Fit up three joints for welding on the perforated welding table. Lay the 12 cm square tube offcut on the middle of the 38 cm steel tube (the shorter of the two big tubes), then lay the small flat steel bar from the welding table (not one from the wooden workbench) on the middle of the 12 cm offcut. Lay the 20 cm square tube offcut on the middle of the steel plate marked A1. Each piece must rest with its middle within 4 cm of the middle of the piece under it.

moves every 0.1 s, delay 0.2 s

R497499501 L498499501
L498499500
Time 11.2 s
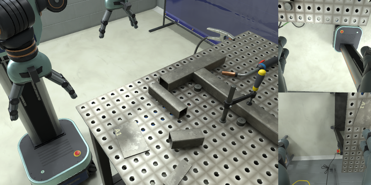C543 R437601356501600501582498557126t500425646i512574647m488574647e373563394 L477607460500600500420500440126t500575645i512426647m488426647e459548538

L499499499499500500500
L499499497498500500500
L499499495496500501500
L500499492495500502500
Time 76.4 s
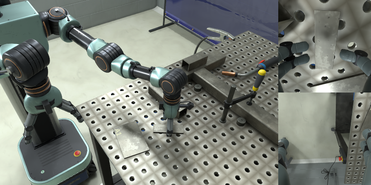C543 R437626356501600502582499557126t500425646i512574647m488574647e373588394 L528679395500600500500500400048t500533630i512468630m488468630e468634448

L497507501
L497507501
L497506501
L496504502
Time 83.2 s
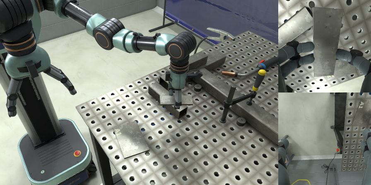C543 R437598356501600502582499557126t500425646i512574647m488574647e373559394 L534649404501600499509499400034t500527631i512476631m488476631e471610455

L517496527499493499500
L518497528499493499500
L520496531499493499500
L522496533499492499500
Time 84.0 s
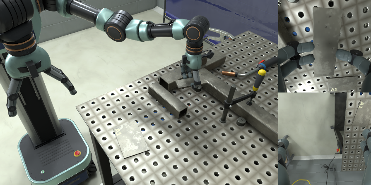C543 R438598356501600502582499557126t500425646i512574647m488574647e373559394 L552649430505600497531496405034t500527630i512476631m488476631e479609469

L515497538499491499500
L513497539498491499500
L511497538498492498500
L509497537498493498500
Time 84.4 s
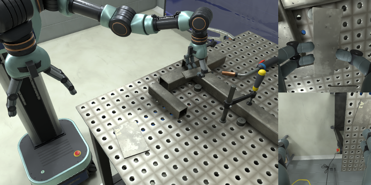C543 R437598356501600502582499557126t500425646i512574647m488574647e373559394 L560648447507600496543493410034t500527630i512476631m488476631e483609480

L506498537498493499500
L503500537498493499500
L501502535499494499500
L501503533499495499500
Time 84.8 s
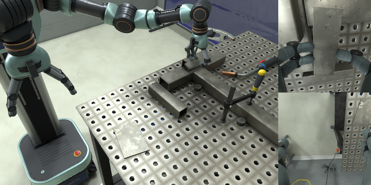C543 R437598356501600502582499557126t500425646i512574647m488574647e373559394 L564649463509599494553490416034t500527630i512476631m488476631e484612492

L501503529499496499500
L501503527499497500500
L500504523499498500500
L499505519
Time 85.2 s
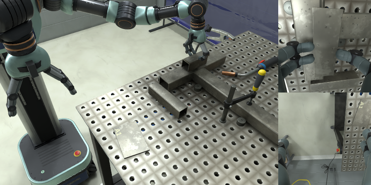C543 R437598356501600502582499557126t500425646i512574647m488574647e373559394 L565651476510599493558488419034t500527630i512476631m488476631e483614503

L498505515500499499500
L497504512
L498502508t500491494m500504499
L498500504
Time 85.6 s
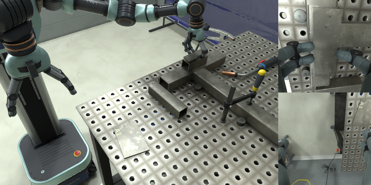C543 R437598356501600502582499557126t500425646i512574647m488574647e373559394 L565654483511599493559488420034t500527630i512476631m488476631e482615509

L497499502
hold
hold
hold
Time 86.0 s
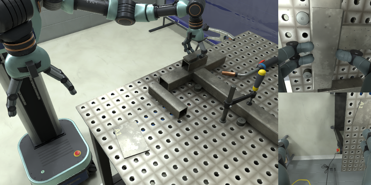C543 R437598356501600502582499557126t500425646i512574647m488574647e373559394 L566655484511599493559488420034t500526630i512475631m488475631e482615510

hold
hold
L498497500
hold
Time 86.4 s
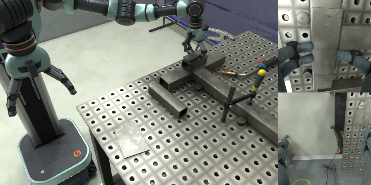C543 R437598356501600502582499557126t500425646i512574647m488574647e373559394 L566655484511599493559488420034t500526630i512475631m488475631e482615510

L497497500
hold
hold
hold
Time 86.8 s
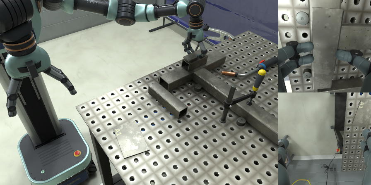C543 R437598356501600502582499557126t500425646i512574647m488574647e373559394 L566655484511599493559488420034t500526630i512475631m488475631e482615510

L498498501
L498500501
L498501500
L497501500
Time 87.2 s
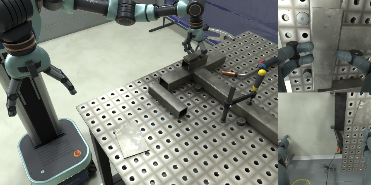C543 R437598356501600502582499557126t500425646i512574647m488574647e373559394 L566656484511599493559488420034t500526630i512475631m488475631e482615510

L498500500
L498500500
L497500500
L497500500
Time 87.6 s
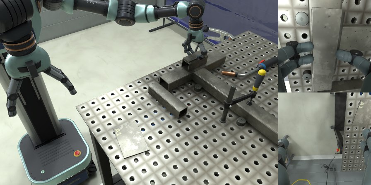C543 R437598356501600502582499557126t500425646i512574647m488574647e373559394 L566657484511599493559488420034t500526629i512475631m488475631e482615509

hold
hold
L498501500t500496498i500503499m500503499
Lt500500501i500501500m500501500
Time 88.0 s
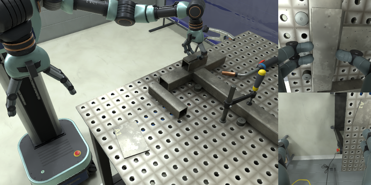C543 R437598356501600502582499557126t500425646i512574647m488574647e373559394 L566657484511599493559488420034t500526629i512475631m488475631e482615509

Lt500502500i500499500m500499500
Lt500503500i500497500m500497500
Lt500504500i500496500m500496500
Lt500506500i500493500m500493500
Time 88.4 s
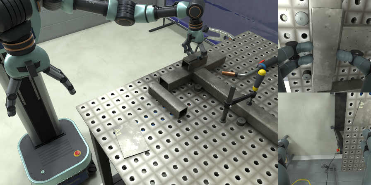C543 R437598356501600502582499557126t500425646i512574647m488574647e373560394 L566657484511599493559488420037t500528629i512474631m488474631e482615509

Lt500504500i500495499m500495500
Lm500497500
Li500499500
hold
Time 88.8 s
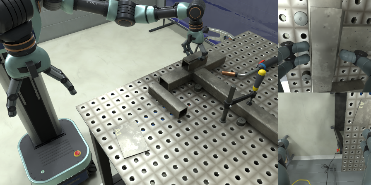C543 R437598356501600502582499557126t500425646i512574647m488574647e373559394 L566658483511599493559488420048t500533629i512468631m488468631e482615509

hold
hold
hold
L497496501t500502503i500496506m500496506
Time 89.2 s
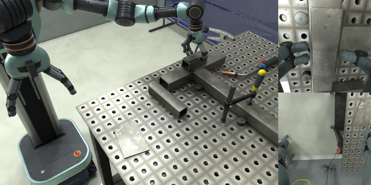C543 R437598356501600502582499557126t500425646i512574647m488574647e373559394 L566658483511599493559488420049t500533629i512467631m488468631e482615509

L497494501t500506508i500496507m500495507
L497492501i500496506m500495506
L497489500t500503505i500498503m500498503
L497486499500500499500
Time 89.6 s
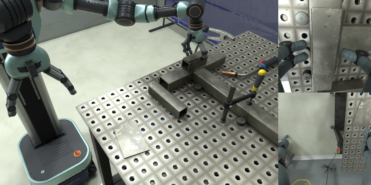C543 R437598356501600502582499557126t500425646i512574647m488574647e373559394 L566656484511599493559488420058t500538636i512463637m488463637e482615509

L496485498501500498500
L495484497501499498500
L494485497501500498500
L493487498502500498500
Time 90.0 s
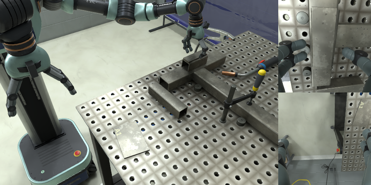C543 R437598356501600502582499557126t500425646i512574647m488574647e373559394 L565650483513599494559487420060t500539638i512462639m488462638e483614510

L494489498502500498500
L496492499501500498500
L497495500
L497497500
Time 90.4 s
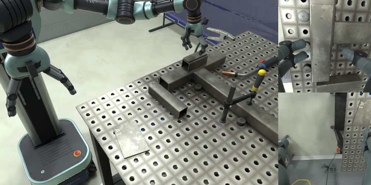C543 R437598356501600502582499557126t500425646i512574647m488574647e373559394 L564646481516599497558488420060t500539637i512462639m488462638e482614512

hold
hold
hold
hold
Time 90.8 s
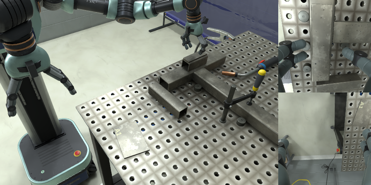C543 R437598356501600502582499557126t500425646i512574647m488574647e373559394 L563646481516599496558488420060t500539637i512462639m488462638e482614512

hold
L499499501
hold
L498499500
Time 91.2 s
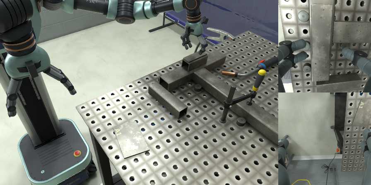C543 R437598356501600502582499557126t500425646i512574647m488574647e373559394 L564646481516599496558488420060t500539637i512462639m488462638e482614512

hold
hold
Lt500502501i500499501m500498501
Lt500511506i500491505m500491505
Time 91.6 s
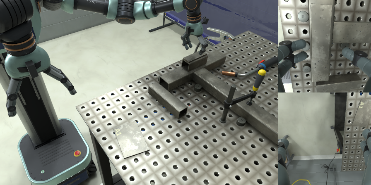C543 R437598356501600502582499557126t500425646i512574647m488574647e373559394 L564646481516599496558488420060t500539637i512462639m488462638e482614512

Lt500524509i500480508m500480508
Lt500530507i500474508m500474508
Lt500524503i500478504m500477504
Lm500487501
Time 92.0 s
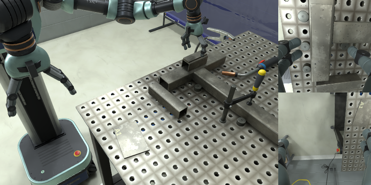C543 R437598356501600502582499557126t500425646i512574647m488574647e373559394 L564646481516599496558488420102t500561646i512442647m488442647e482614512

Lt500505499i500492499m500492499
Lt500503499
Lt500501499
L498498501500500499500t500492500i500508500m500508500
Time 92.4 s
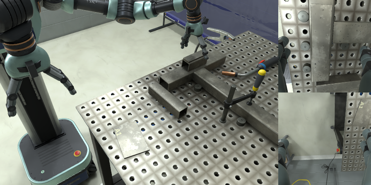C543 R437598356501600502582499557126t500425646i512574647m488574647e373559394 L564646481516599496558488420126t500575646i512427647m488427647e482614512

L497498500t500488500i500511500m500512500
L496498499501502499500t500489499i500510499m500511499
L496498497501503499500t500491499i500510499m500510499
L495497495501504499500t500493500i500510500m500511500
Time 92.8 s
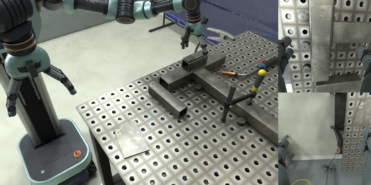C543 R437598356501600502582499557126t500425646i512574647m488574647e373559394 L563646481517598497557487419110t500564646i512437647m488438647e482614513

L494496494501505499500t500494500i500512500m500512500
L493495493502506499500t500494500i500512500m500511500
L492495492502507499500t500494500i500504500m500505500
L491495491502508498500t500493500i500505500m500504500
